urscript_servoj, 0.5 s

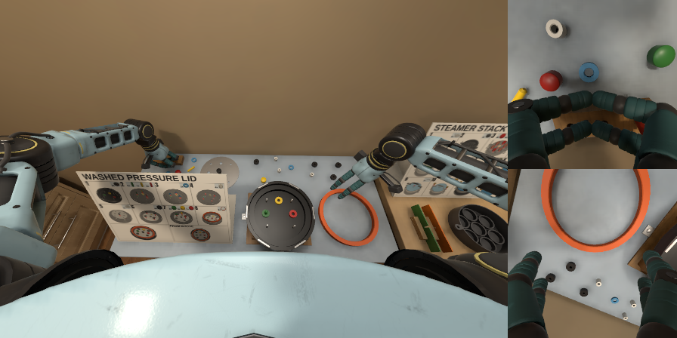R joints 32 82 -51 123 74 -78 -79, 363 -336 155, 0 0 -100, -48 88 0, 112, tips 19 -66 131, 19 66 131, -19 66 131, -19 -66 131. L joints 76 47 -116 61 100 -55 -85, 512 388 27, -3 0 -100, 14 99 0, 0, tips 19 7 108, 19 -7 108, -19 -7 108, -19 6 108. Torso joints 857. Base. Head 0 60. Camera 120 0 679, 49 0 -87, 0 -100 0
servoj([0.5617, 1.4386, -0.8900, 2.1525, 1.2909, -1.3644, -1.3705]) # right
rq_move(0) # right
set_thumb([0.019, -0.066, 0.131]) # right
set_index([0.019, 0.066, 0.131]) # right
set_middle([-0.019, 0.066, 0.131]) # right
set_ring([-0.019, -0.066, 0.131]) # right
servoj([1.3247, 0.8181, -2.0168, 1.0670, 1.7408, -0.9675, -1.4803]) # left
rq_move(255) # left
set_thumb([0.019, 0.007, 0.108]) # left
set_index([0.019, -0.007, 0.108]) # left
set_middle([-0.019, -0.007, 0.108]) # left
set_ring([-0.019, 0.006, 0.108]) # left
set_torso([0.857])
set_base([0.000, 0.000, 0.0000])
set_head([-0.0006, 1.0523])

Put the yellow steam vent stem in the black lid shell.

servoj([1.3760, 0.8066, -2.0680, 1.2207, 1.6743, -0.8886, -1.5639]) # left
rq_move(210) # left
set_thumb([0.019, 0.018, 0.109]) # left
set_index([0.019, -0.018, 0.109]) # left
set_middle([-0.019, -0.018, 0.109]) # left
set_ring([-0.019, 0.018, 0.109]) # left
set_base([0.000, 0.000, -0.0001])
